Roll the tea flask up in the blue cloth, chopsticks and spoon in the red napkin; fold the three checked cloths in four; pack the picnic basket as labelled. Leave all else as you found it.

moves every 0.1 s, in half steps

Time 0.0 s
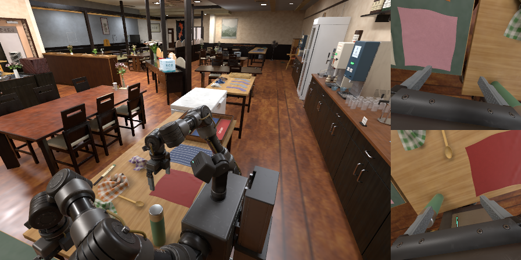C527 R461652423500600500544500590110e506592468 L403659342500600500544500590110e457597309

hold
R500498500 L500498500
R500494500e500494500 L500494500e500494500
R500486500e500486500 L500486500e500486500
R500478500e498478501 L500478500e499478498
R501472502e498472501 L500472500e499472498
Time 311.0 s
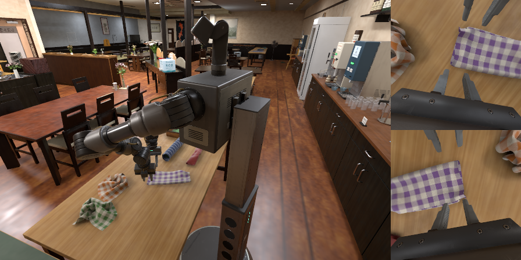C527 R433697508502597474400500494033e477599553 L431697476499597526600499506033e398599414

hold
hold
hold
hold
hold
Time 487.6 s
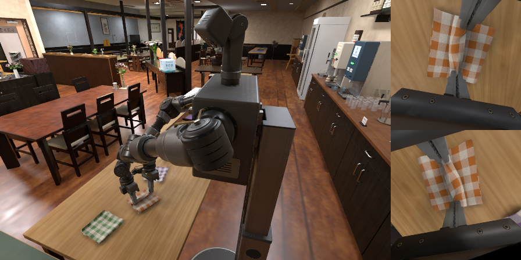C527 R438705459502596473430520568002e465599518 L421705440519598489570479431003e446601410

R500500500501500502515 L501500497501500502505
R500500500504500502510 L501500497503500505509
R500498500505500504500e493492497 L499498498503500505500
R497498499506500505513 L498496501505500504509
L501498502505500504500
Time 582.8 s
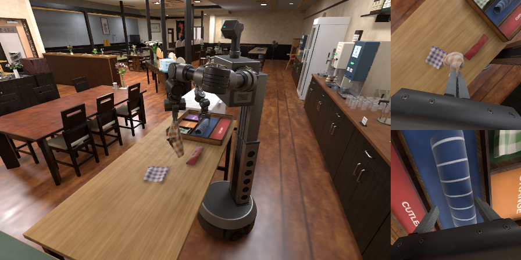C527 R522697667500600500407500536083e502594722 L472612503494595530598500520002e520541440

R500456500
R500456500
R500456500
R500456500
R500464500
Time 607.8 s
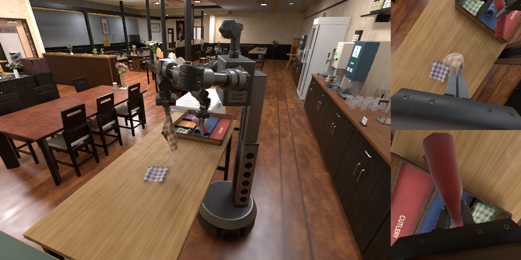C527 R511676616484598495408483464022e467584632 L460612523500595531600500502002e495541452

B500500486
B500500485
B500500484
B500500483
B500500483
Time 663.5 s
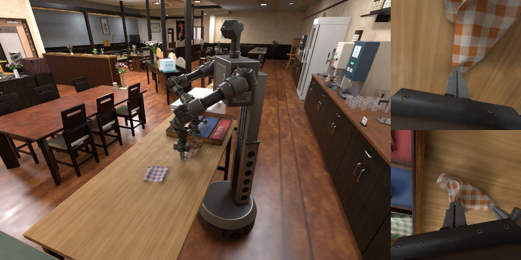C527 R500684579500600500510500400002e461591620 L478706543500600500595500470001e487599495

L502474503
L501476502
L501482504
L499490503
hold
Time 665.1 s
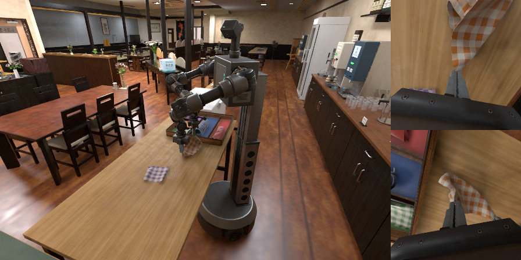C527 R498678582500600500526500404002e459585621 L476692545499600500595501467001e483590494

R493476512500480500500 L497462502499504498500
R493476512500480500500 L495462503
R493476512500478500500 L495460503500504500500
R493476512500478500500 L495458503
R492476510500480500500 L498458504500504500500
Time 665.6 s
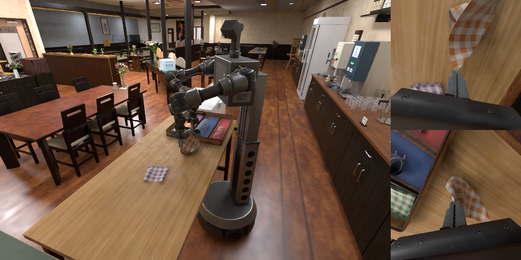C527 R496672585500600500544500410002e457579624 L475682545500600500593500464001e481582493

R495476511500480500500 L495460503
R495476511500480500500 L495462503499504498500
R492476510500482500500 L491462504500504500500
R491476511500484500500 L487462506502504499500
R486474512500486500500e493466512 L480464506500504500500
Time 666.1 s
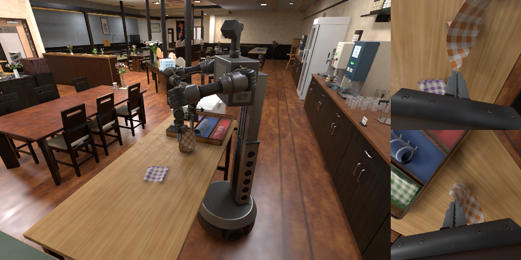C527 R495667587500600499557499418002e455573627 L474673546500600500592500462001e480575493

R482474512500488500500e492452510 L477466509500504500500
R482474512500490500500e493444507 L473468511500504500500
R483474514500490500500e497454509 L475470510500504500500
R483474514500490500500 L474470508500504500500e493470512
R483474514502490499500 L474470508500504500500
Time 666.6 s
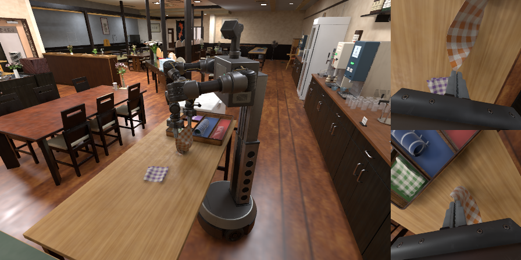C527 R490659591500600499566500425002e453562630 L467664548500600500591500458001e478568495

R483474514502492499500 L471468507500506500500
R483476514500492500500 L474472508
R481474515500490500500 L474470508500504500500
R481474515500490500500 L474470508500504500500
R483474514500490500500 L474468508500506500500
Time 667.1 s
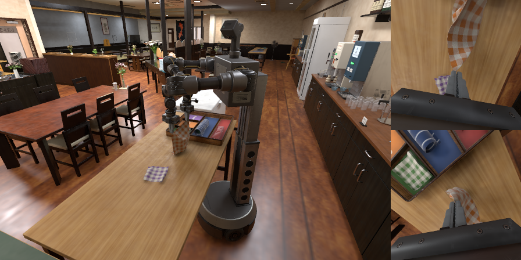C527 R485653595500600500572500431002e452555637 L460656550500600500589500454001e477562498

R485474513500490500500 L474468508e497462517
R483474514500490500500 L475468510500504500500e496454519
R483474514500490500500 L472466509500504500500e497456521
R483474514500490500500 L474466508500504500500
R485474513500490500500 L474470508500504500500
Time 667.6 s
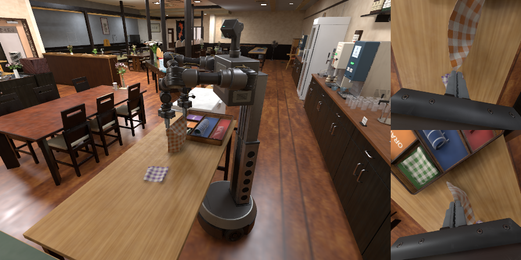C527 R481646598500600500577500437002e452549644 L454648552501600500587499451001e476552503

R482476512500490500500 L473468506500506500500
R482476512500490500500 L472468505
R482476512500490500500 L473468506501504502500
R483474511500492500500 L474470508500504500500
R485478510500492500500 L478474507498504501500
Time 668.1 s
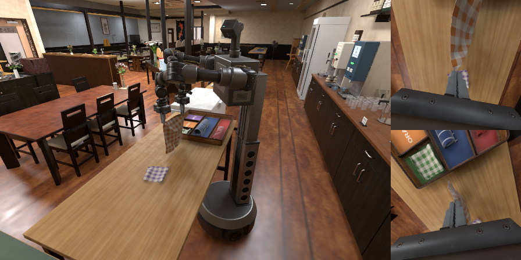C527 R476639601500600499583499444002e453543650 L446639554501600500585500448001e476547506

R491484508 L485480506
R496492505 L492490503500502500500
R498496501501498502500
hold
hold
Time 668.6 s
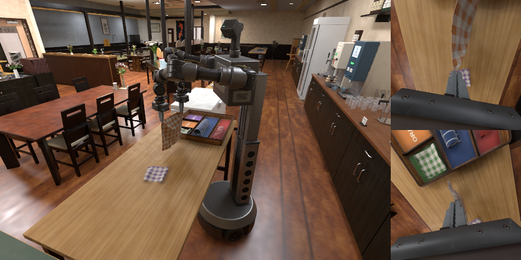C527 R474637602500600500584500447002e453541652 L444637555501600500584499446001e476545508

hold
hold
hold
hold
hold
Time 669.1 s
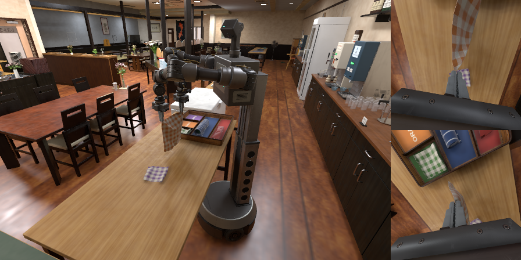C527 R474637602500600500584500447002e453541652 L444637555501600500584499446001e476545508

hold
hold
hold
hold
hold
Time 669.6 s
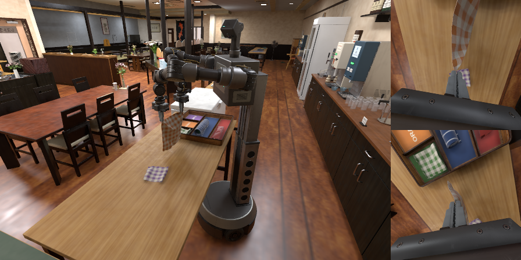C527 R474637602500600500584500446002e453541652 L444637555501600500584499446001e476545508

hold
hold
hold
hold
hold
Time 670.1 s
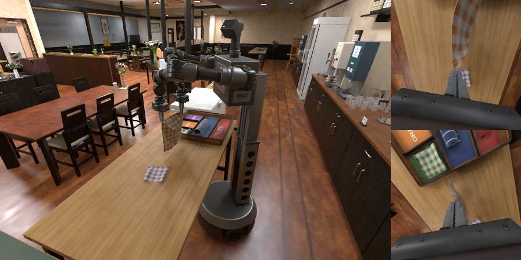C527 R474637602500600500584500446002e453541652 L444637555501600500584499446001e476545508

hold
hold
hold
hold
hold
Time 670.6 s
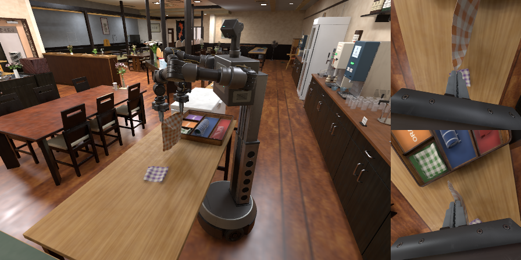C527 R474637602500600500584500446002e453541652 L444637555501600500584499446001e476545508

hold
hold
hold
hold
hold
hold
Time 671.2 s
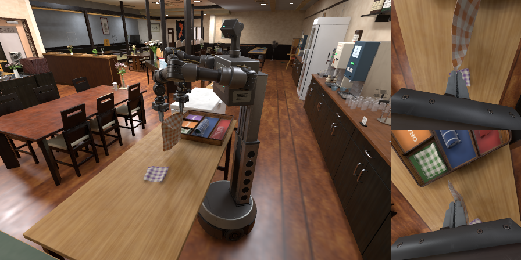C527 R474637602500600500584500446002e453541652 L444637555501600500584499446001e476545508

hold
R501502502 L499500498
R502504503 L498504497
R502506503 L497506495
R503508505 L495508496
R503508508 L494508495
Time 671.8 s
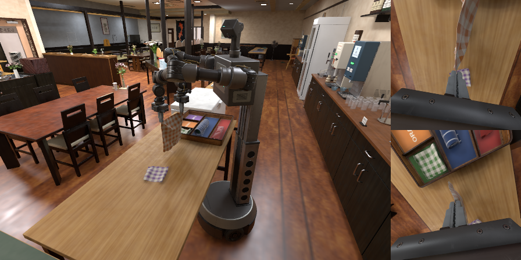C527 R475639603500600500585500447002e453542652 L443638554501600500584499446001e476546508

R503510508 L496510493
R502514506 L497512495
R504520502 L501518497
R511524498 L508522494
R516524492 L515524490
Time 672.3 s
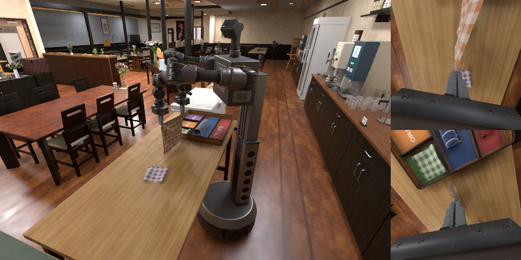C527 R476643604500600500584500446002e453546652 L443643553501600500584499446001e476549508

R523522484 L523522484
R530518480 L530520480
R530514477 L531518479
R531516479 L531516479
R531518479e500514457 L533518480
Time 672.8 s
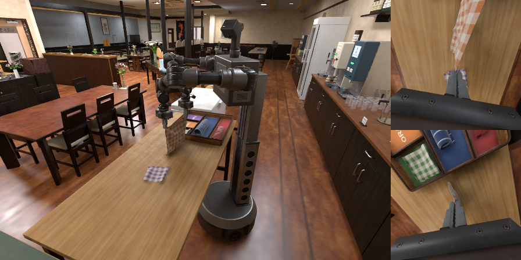C527 R484648599500600500584500446002e452551643 L451648548500600500584500446001e477552500

R534520479e500514454 L533520480
R539522476 L536522478500500500500
R541524472 L538520474
R543524471 L544524472
R542524474 L543526471
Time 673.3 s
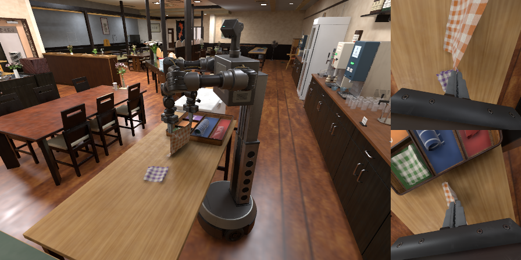C527 R494654592500600500584500446002e453557629 L461653542500600500584500447001e478556492

R542528474 L543530471
R544534472 L543534471e509518470
R546538471 L543538471
R546542471 L546542471
R547544470 L549544469
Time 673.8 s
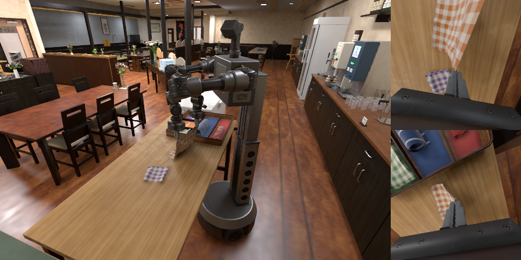C527 R505664585500600500584500446002e458568614 L472663534500600500584500446001e481562484

R547546470 L549544469
R541544475 L541542472
R533544478 L536544478
R525546483 L528548484
R520548487 L518550488
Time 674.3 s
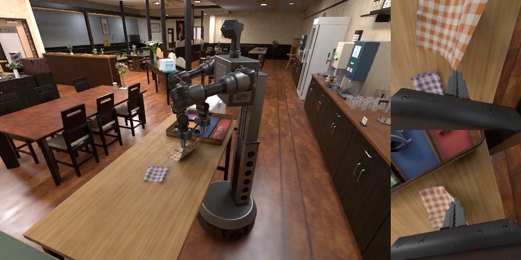C527 R515676579500600500585500447002e464581604 L481675528500600500584500446001e485571477

R508540497 L504542495
R495530506 L493530504
R480516516 L477516516
R468508524e480494538 L468506524e486498529
R467502522e480488535 L467500522
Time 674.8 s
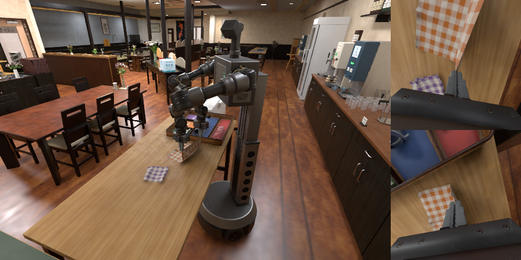C527 R511682582500600500584500447002e464586608 L477681531500600500584500446001e484576480

R475502517e486492529 L475498517
R489500505e491496516 L488498508
R497500499500500500500e496498505 L498500501
hold
hold
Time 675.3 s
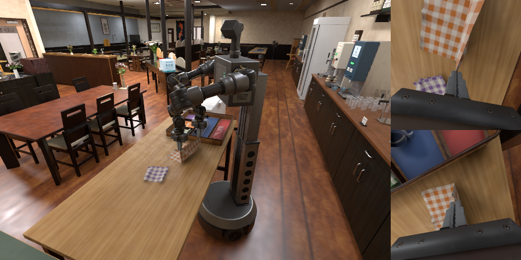C527 R508682583500600500584500446002e462585612 L475681532500600500584500446001e483576483

hold
R499500503
hold
hold
hold
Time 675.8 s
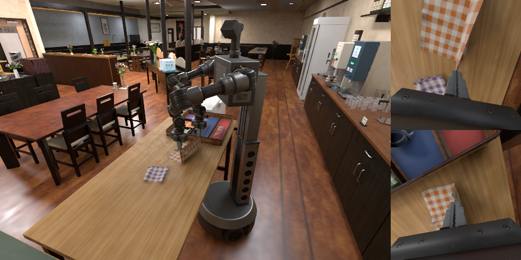C527 R508682583500600500584500446002e462585612 L475681532500600500584500446001e483576483

hold
R493502507 L491504508500502500500
R484506516500502500500 L480508516
R475512527500504500500 L468514527500504500500
R468518534500506500500 L461516536500504500500
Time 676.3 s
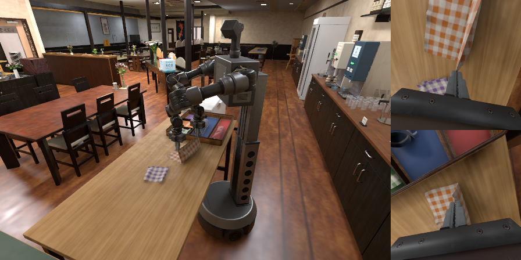C527 R505683587500600500583500445002e460585616 L470683536501600500583500445001e482577487

R464520536 L459518540500504500500
R465520534500504500500 L458518538499504503500
R469520529500504500500 L462518533499504503500
R469522526e495518557 L466520528500504500500
R471524522e500530560 L470524523
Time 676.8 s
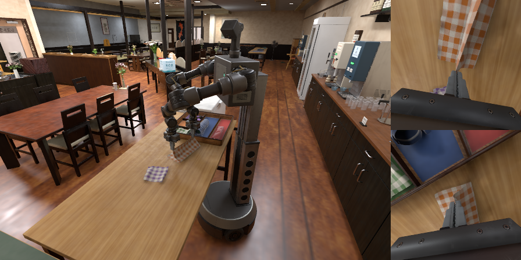C527 R496689595500600500582500442002e458588630 L460688544501600500582499442001e480581499

R473528521 L473526521
R475530520 L476528521
R475528517 L479526519
R480526516 L480526516
R481526515 L481526515
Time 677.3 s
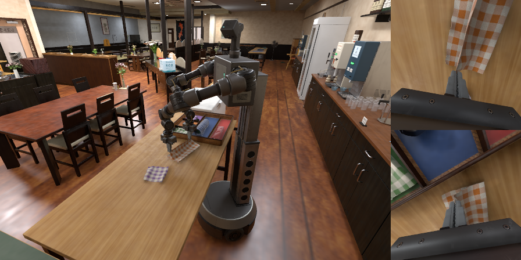C527 R490696599500600500582500442002e458593640 L455694549501600500582499442001e480587508

R485526513 L485526513
R486526512 L485526510
R487526509 L487526509
R488524508e509522523 L487526506
R490522507e511526524 L490526507
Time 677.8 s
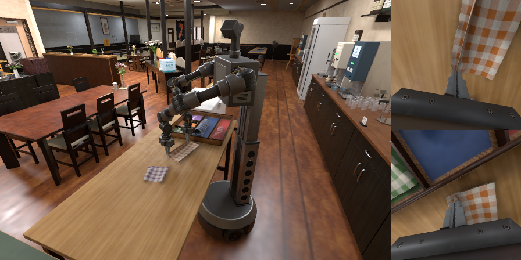C527 R486703602500600500582500442002e460597645 L450702552501600500581499442001e481592516

R493520507e512524521 L490524507
R493520504 L492522506
R495520503 L495520503
R497516502 L496514501
R497510502 L498510501
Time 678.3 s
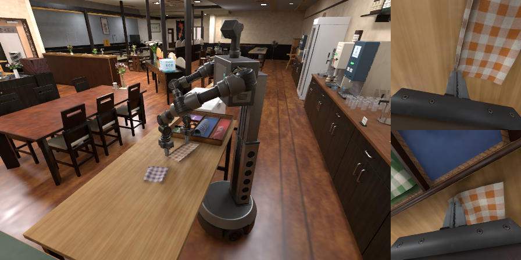C527 R484707603500600500582500442002e462601648 L449707553501600500581499442001e483597521

R499506503500500500500 L498506501
hold
hold
hold
R500500500500500500515 L499500498500500500514
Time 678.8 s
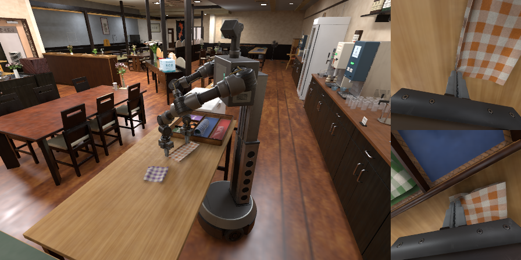C527 R484708603500600500582500442002e462602648 L449707553501600500581500442001e483597522

R498502501500500500510 L498500501500500500511
R497502502 L498502504
R496502505 L496502505500500500503
R496502505500500500507 L495502503
R495502503500500500508 L495502503500500500508
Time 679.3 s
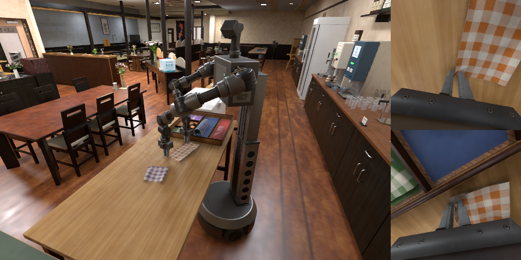C527 R483709604500600500582500442012e462602649 L448708554501600500582499442020e484598524

R492502506 L493502504
R487500509500500500508 L490500507
R483500514 L488500508
R480500516500500500504 L488498511501500502506
R480494513 L490494510
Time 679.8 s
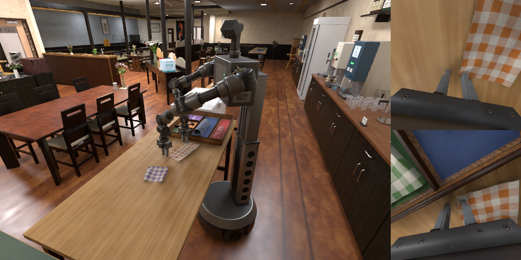C527 R479709607500600500582500442026e462600652 L445708556500600500582500442026e484599528

R484486508500500500505 L492488506500500500504
R491478504 L495480503
R498474504 L499474503
R501476502 L499476503
R500480500 L498482501
